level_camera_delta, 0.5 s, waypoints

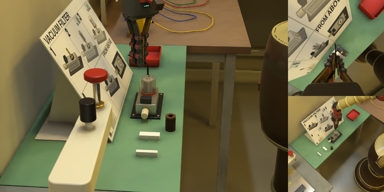R -16 490 1230, -2 100 -5, 81 4 58, 2. Camera 616, 0 44 90, 100 1 0

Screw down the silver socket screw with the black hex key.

R512500505501545499498
